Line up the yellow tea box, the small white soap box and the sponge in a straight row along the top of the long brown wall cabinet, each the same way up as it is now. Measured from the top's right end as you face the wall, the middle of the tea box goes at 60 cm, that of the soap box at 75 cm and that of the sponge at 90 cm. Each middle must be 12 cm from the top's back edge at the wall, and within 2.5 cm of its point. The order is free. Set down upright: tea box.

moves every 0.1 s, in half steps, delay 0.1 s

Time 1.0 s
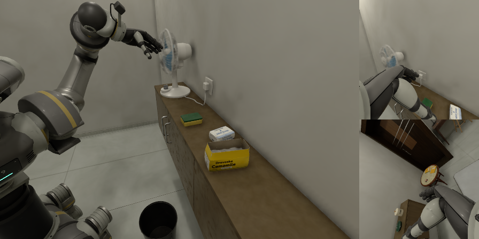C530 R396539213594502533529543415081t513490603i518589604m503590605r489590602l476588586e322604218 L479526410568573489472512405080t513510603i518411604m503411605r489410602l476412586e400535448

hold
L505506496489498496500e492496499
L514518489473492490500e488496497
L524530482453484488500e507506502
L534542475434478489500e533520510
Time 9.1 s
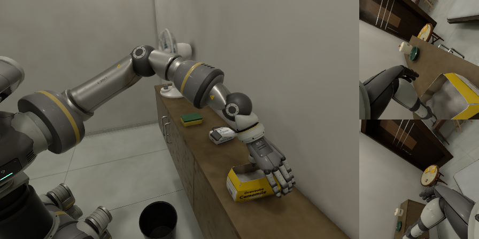C530 R396539213594502533529543415081t513490603i518589604m503590605r489590602l476588586e322604218 L553592329534593510472500596080t513511603i518411604m503411605r489410602l476412586e474530391

L468472537499510498500
L472488533500508500500e483504550
L481500522500506500500e491508534
L493502510
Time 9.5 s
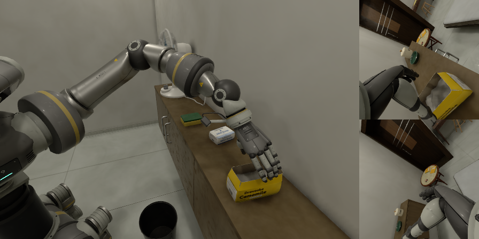C530 R395540213594502533529543415081t513490603i518589604m503590605r489590602l476588586e322604218 L547587336535593508478500598080t513511603i518411604m503411605r489410602l476412586e469527400

hold
hold
hold
L507518500
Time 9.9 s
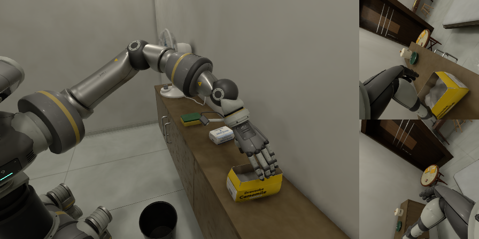C530 R396539213594502533529543415081t513490603i518589604m503590605r489590602l476588586e322604218 L546587336536593507479501598080t513511603i518411604m503411605r489410602l476412586e468528402

L514534502
L518548504501500502500
L521550504t500497501i500504501m500503500r500502500l500501501
L515542504t500496501m500502500r500505500l500503501
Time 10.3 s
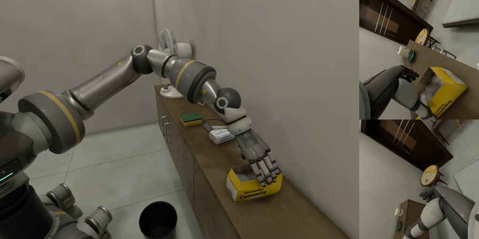C530 R396540213594502533529543415081t513490603i518589604m503590605r489590602l476588586e322604218 L549595337535593508479500598080t513511603i518411604m503411605r489410602l476412586e470531401

L510528503t500490503i500506502m500503501
L506512501t500499500i500501500r500501500l500501500
Lt499500500m500502500r500501500l500501501
Lt500503499i500499499
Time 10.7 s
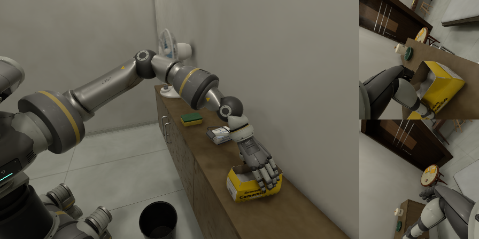C530 R396539213594502533529543415081t513490603i518589604m503590605r489590602l476588586e322604218 L551600337535593508479500598077t513505605i517416606m503414606r490414602l477415587e473535400

Lt500499500i500496499l500512504
Lt500494500m500503500r500504500l500507503
Lt500491500m500507500r500507500l500507503
Lt500490500m500510500r500510500l500505501
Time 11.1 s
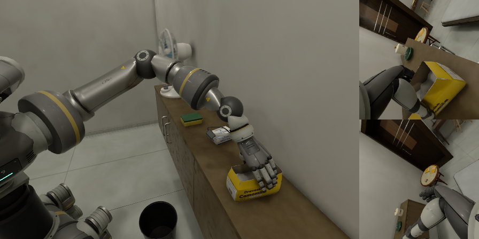C530 R396540213594502533529543415081t513490603i518589604m503590605r489590602l476588586e322604218 L551600337535593508479500598075t513503605i517414605m503416605r490417602l477423591e473535400

L500500500t500489500m500511500r500511500l500506501
Lt500499500m500507500r500506500l500503500
Lt500496500i500503501m500499500r500498500l500494499
Lt500488500i500507502m500499500l500493499
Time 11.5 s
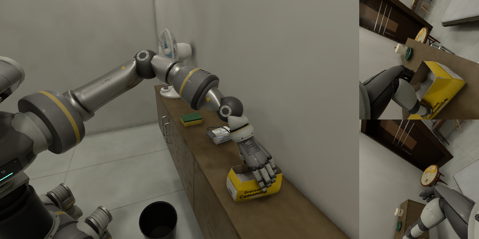C530 R396540213594502533529543415081t513490603i518589604m503590605r489590602l476588586e322604218 L551600337535593508479500598065t513497605i517413605m503426605r490426602l477428592e473535400

Lt501480499i500510502m500501500
Lt501483499m500504500r500501500
Lt501483498i500508501m500507499r500502500l500502501
L500492500t501483498m500509499
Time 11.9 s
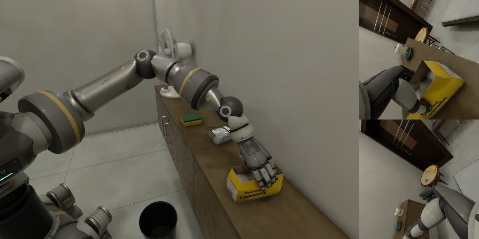C530 R396539213594502533529543415081t513490603i518589604m503590605r489590602l476588586e322604218 L551600337535593508479500598058t513492605i518420607m503423605r490423602l477422590e473535400

L500480500r500503500l500503501
L500466500
L499462498
L500474500
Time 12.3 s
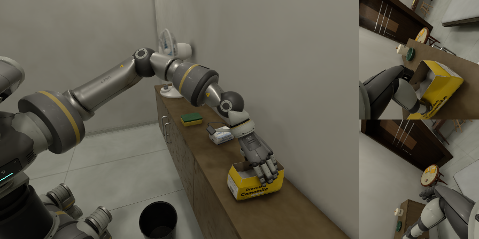C530 R396539213594502533529543415081t513490603i518589604m503590605r489590602l476588586e322604218 L551595337535593508479500598057t514492605i517421607m503424605r490424602l477425592e472533400

L500490500
hold
hold
L511496484500496500500t498483498r500503500
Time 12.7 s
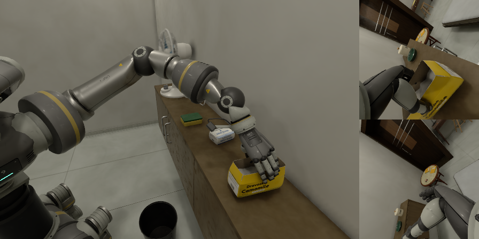C530 R396540213594502533529543415081t513490603i518589604m503590605r489590602l476588586e322604218 L551593337535593508479500598057t514492605i517421607m503424605r490424602l477425592e471532400

L520498470500492500500
L524516465500490500500
L521532472502490499500
L514532485500492500500
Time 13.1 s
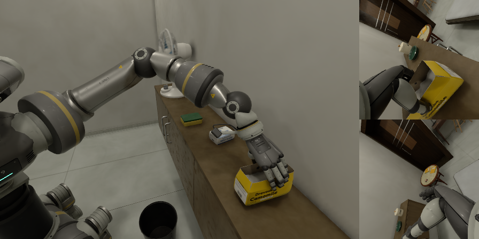C530 R396540213594502533529543415081t513490603i518589604m503590605r489590602l476588586e322604218 L555595332534593510473500596057t513492605i517421607m503424605r489424602l477425592e474532394

L502524493t499487499i500503500m500507500r500502500
L500514500499498498500t500496500i500501500m500502500r500501500
Lt500501500i500499500m500499500r500499500
L500502500l500499500
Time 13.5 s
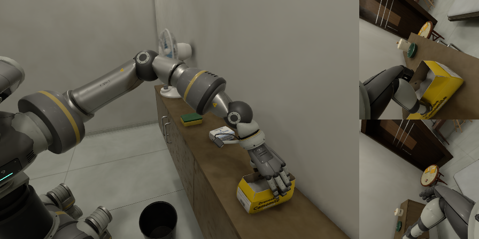C530 R396539213594502533529543415081t513490603i518589604m503590605r489590602l476588586e322604218 L556600330535593511470500595058t513493605i517421606m503424605r489424602l477425592e475534390

Li500499500m500499500r500499500l500498500
Lt499500500i500499500m500499500r500498500
Lt500502500i500497500m500497500r500497500l500497499
L498498501t500509500i500495499m500494500r500494500l500493497
L494484499t500516498i500494498m500491500r500492500l500491496
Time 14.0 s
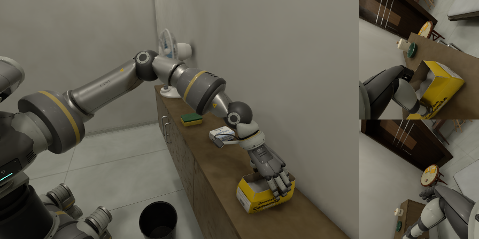C530 R396540213594502533529543415081t513490603i518589604m503590605r489590602l476588586e322604218 L556600330535593511470500595063t513495605i517417606m503422605r489421602l477424591e475534390

L487468500501502502500i500494498m500491500r500493500e490486510
L477450512i500497499r500494500l499493497
L471442534r500496500l499495497
L469456571500496500500t500501500
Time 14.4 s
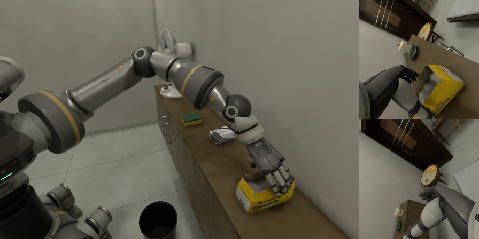C530 R396540213594502533529543415081t513490603i518589604m503590605r489590602l476588586e322604218 L553594331534593511471499596080t513510603i518410604m503412605r489413602l477416588e473530393

L470478603498492501500
L475496619500490503500
L478506620500490503500
L478510617500490500500e455524587
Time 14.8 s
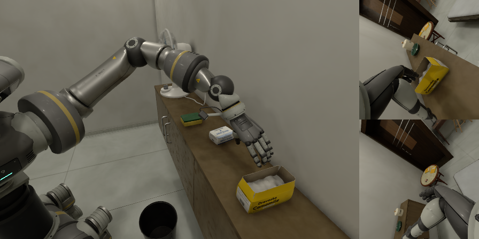C530 R396540213594502533529543415081t513490603i518589604m503590605r489590602l476588586e322604219 L547588351533593512466500594080t513511603i518411604m503411605r489410602l476412586e464526409

L479514618500490500500
L479518618500490503500
L480520616501492502500
L479522608501492502500
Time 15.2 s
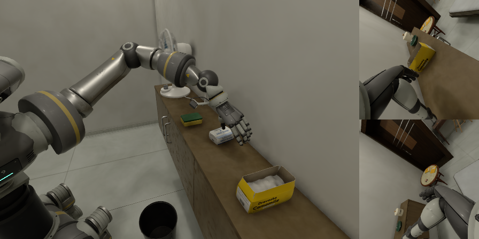C530 R396539213594502533529543415081t513490603i518589604m503590605r489590602l476588586e322604218 L543591377532594514460500591080t513511603i518411604m503411605r489410602l476412585e454533427

L482522596501492502500
L487518575
L490514550
L495508526
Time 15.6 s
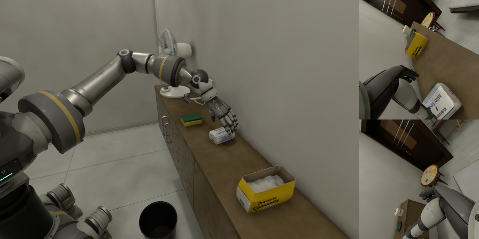C530 R396539213594502533529543415081t513490603i518589604m503590605r489590602l476588586e322604218 L539595397531594515455500590080t513511603i518411604m503411605r489410602l476412585e445540437

hold
L500500500
hold
L500502500
L504516502
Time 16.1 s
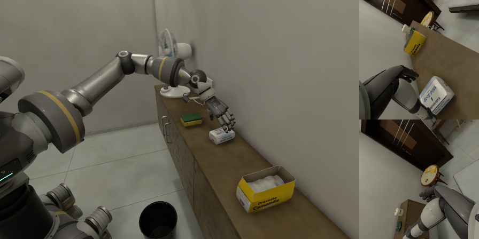C530 R396540213594502533529543415081t513490603i518589604m503590605r489590602l476588586e322604218 L538596400531594516455499589080t513511603i518411604m503411605r489410602l476412585e444541439

L508534504
L515548506497500500500
L516552508t500496501i500501500m500502500r500502500l500501501
L513544508t500495502i500502501m501500500r500504500l500503502
